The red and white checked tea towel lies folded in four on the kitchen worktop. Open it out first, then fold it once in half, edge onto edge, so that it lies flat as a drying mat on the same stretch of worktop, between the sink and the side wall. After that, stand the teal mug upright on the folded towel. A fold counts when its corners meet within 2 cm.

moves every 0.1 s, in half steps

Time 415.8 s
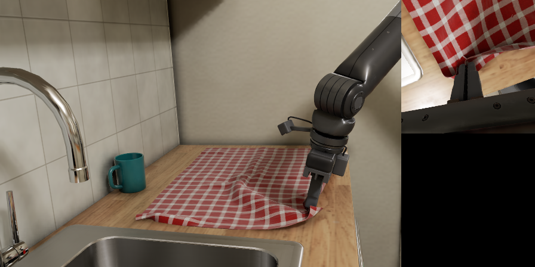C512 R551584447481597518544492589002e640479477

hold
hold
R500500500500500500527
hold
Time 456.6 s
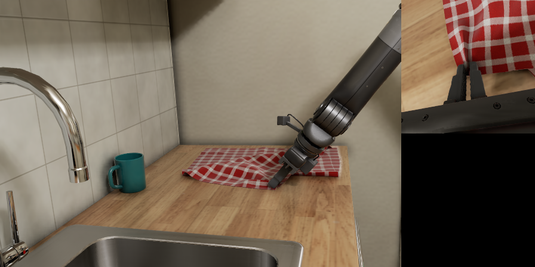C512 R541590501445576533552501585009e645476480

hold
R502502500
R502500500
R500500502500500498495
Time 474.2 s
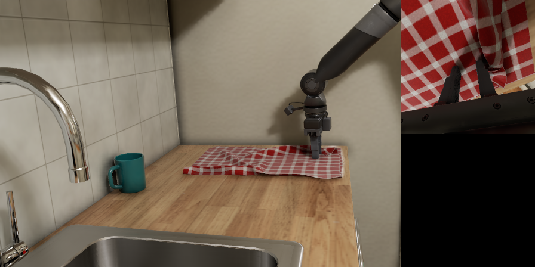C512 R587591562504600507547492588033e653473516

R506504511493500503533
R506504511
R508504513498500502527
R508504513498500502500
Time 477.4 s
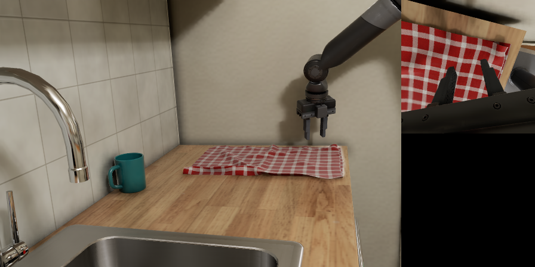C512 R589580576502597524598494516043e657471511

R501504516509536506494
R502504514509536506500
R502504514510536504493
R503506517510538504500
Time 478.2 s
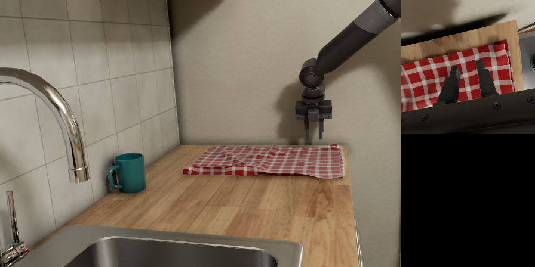C512 R590581581510594532596500472030e651473510

hold
hold
hold
R500500498
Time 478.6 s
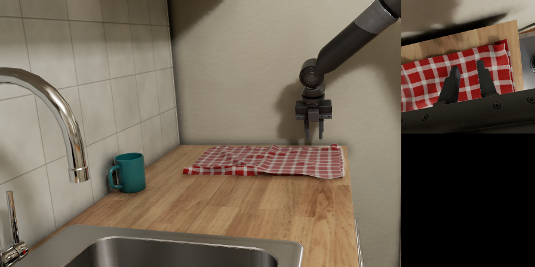C512 R590581581510594532596500473030e651473510

hold
hold
hold
R466500513500502502511
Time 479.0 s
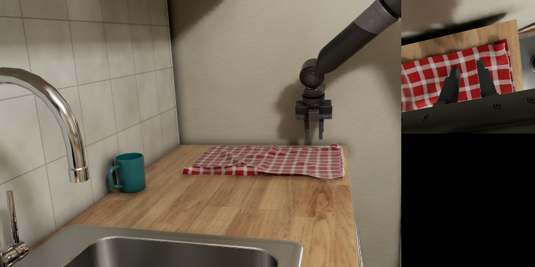C512 R590581581510594532596500472030e651472510

R431502523498502502522
R414504531498502500500
R416502531498502500534
R416502529498504502500
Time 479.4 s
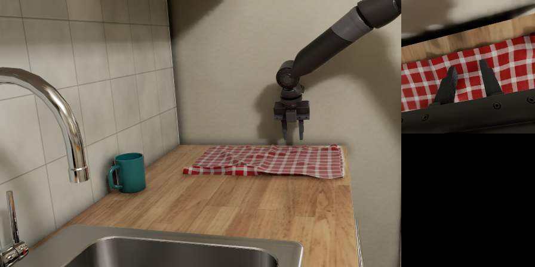C512 R572582587510595531596499471044e639479514

R421504528498504502525
R433514524498502502500
R450526518
R466532513
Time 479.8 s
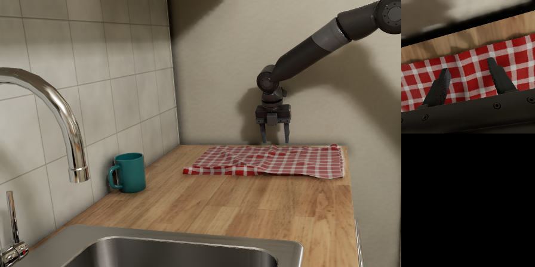C512 R560585591510595529595500469065e627488519

R474532508
R485528504
R496524501500500500506
R500514500
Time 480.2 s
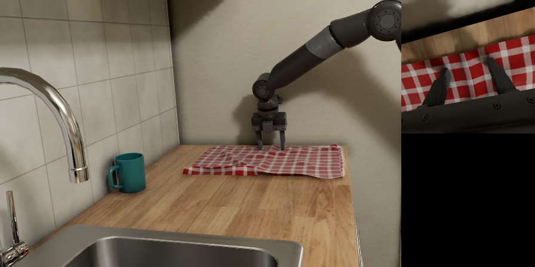C512 R557591592510595529595500469064e623492521

hold
hold
hold
hold
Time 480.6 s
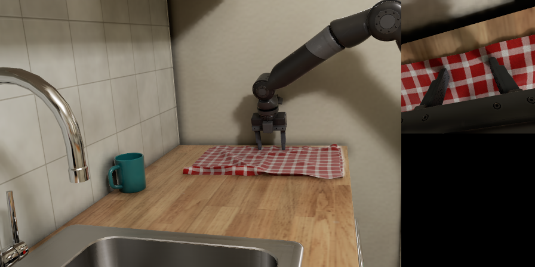C512 R557591592510595529595500469070e623492521

R502504498500500500507
hold
R500504500500500500507
hold
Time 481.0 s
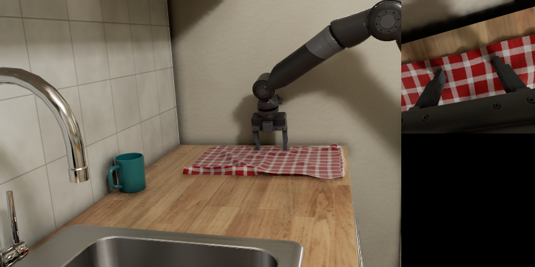C512 R557591592510595530595500469082e623492521

hold
hold
hold
hold
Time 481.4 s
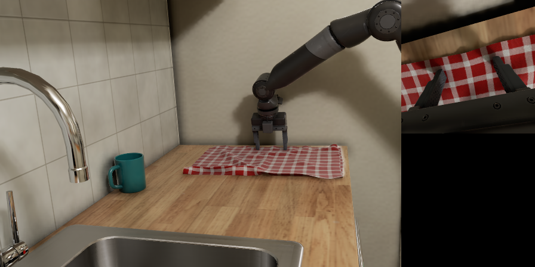C512 R557591592510595529595500469082e623492521

R509482497500500500503
R519460495500500500504
R544458491
R569472489502500498505
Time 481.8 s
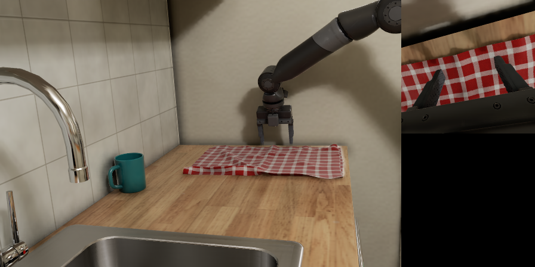C512 R563585591510595530595500469088e628487519

R585482487
R590488484502500498500
R594490485502500498500
R592494484504500499500
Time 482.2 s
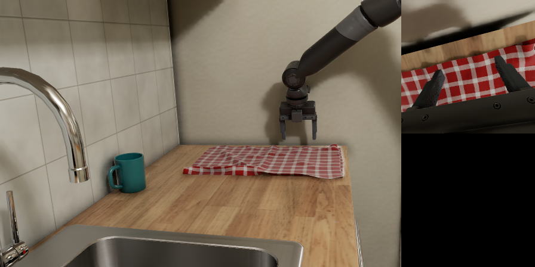C512 R580583588510594531595500469088e641478514

R575508488
R552524490
R534532493
R521532495
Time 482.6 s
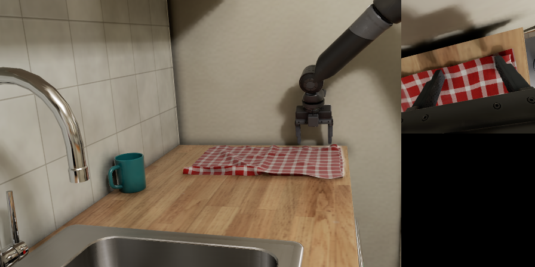C512 R592587586510594533595500469088e647474512

R511528498
R506524499500500500508
R502516498
hold
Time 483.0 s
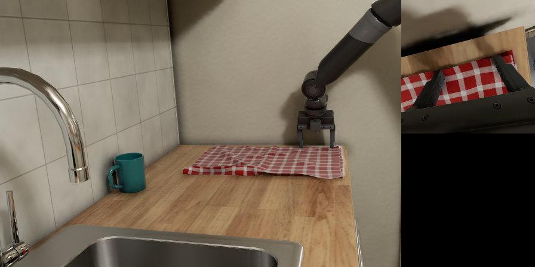C512 R593591586510594533595500469088e646475512

hold
hold
hold
hold
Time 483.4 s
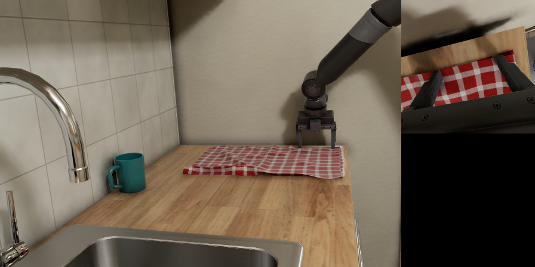C512 R593591586510594533595500469095e646475512

hold
R502506500500500500507
R504506499
R506506499500500500507
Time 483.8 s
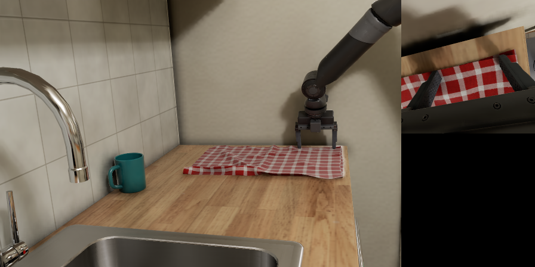C512 R594591586510594533595500470105e646475512

R509506497
R511506498
R511506498
R508506499
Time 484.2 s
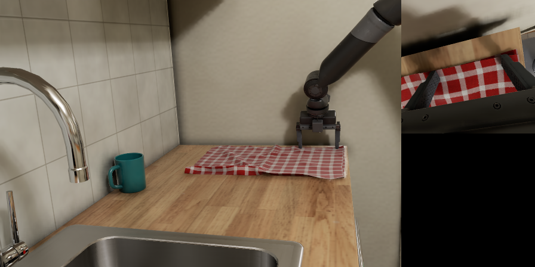C512 R595591585510594533595500470107e647475512

hold
hold
hold
R497478495
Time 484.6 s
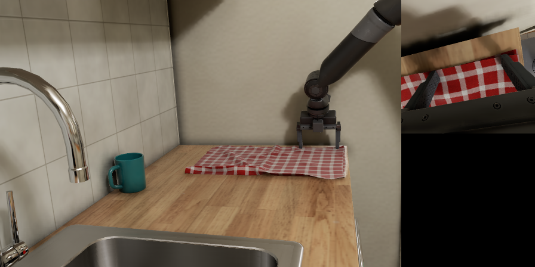C512 R595591585511594533595500470108e647475512

R486454488498500500500
R457444475493500503500
R431452464489500504500
R414456456487500504500
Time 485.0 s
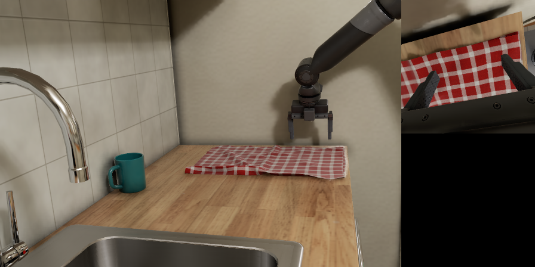C512 R585580579509596528595500470108e649473510

R407460450487500504500
R401468449487500504500
R400474451487500504500
R398486453487500504500
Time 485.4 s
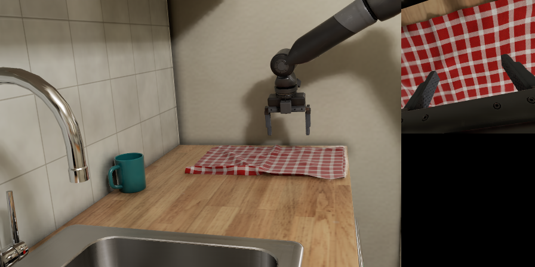C512 R564573569506598519595500469108e641477510

R396494455487500504500
R394502454489500504500
R394502454489500504500
R394500454489500504500
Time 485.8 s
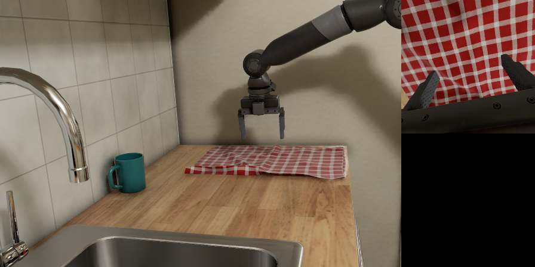C512 R545573560504599512595499469108e628485512

R396500457489500504500
R396500455489500504500
R396502457489500504500
R400506457491500505500
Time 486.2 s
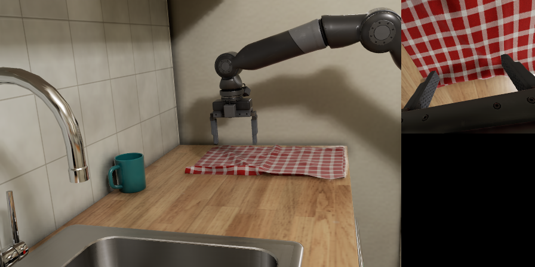C512 R520573550502600503595499469108e614499513

R407514459491500505500
R421528463
R438540470
R465530480
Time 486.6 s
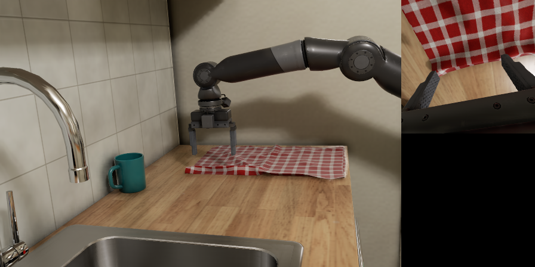C512 R505580542501600500595499469108e601515514

hold
hold
hold
hold
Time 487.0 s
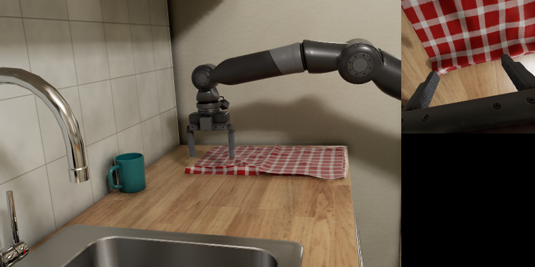C512 R504580542500600500595500469108e600517514

hold
R500500502
R500498502
hold
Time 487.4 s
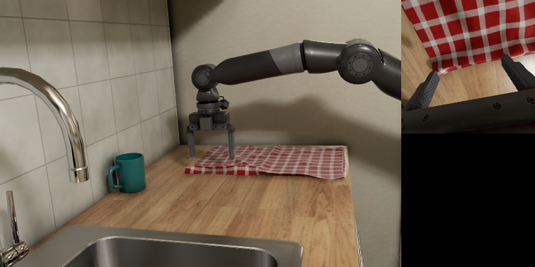C512 R504580542500600500595500469108e600517514

hold
hold
R505516521
R512534538
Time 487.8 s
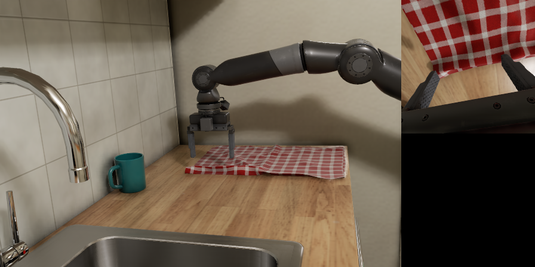C512 R504581544500600500595500469108e600517515

R514542539
R509536522
R503530507
R499524496
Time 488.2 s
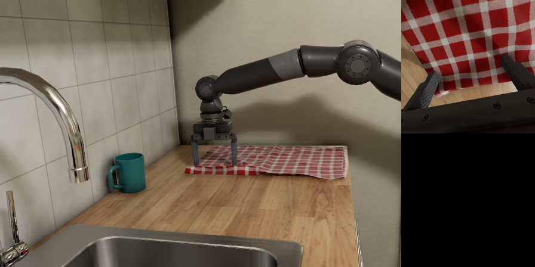C512 R506589549500600500595500469108e600518517

R496514487
R495504483
R493500483
R495500483
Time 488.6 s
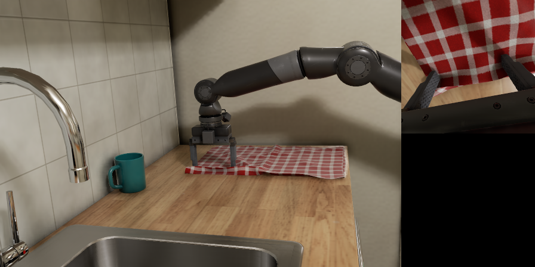C512 R505591546500600500595500469108e599518516

R495500483
R495498483
R496500489
hold
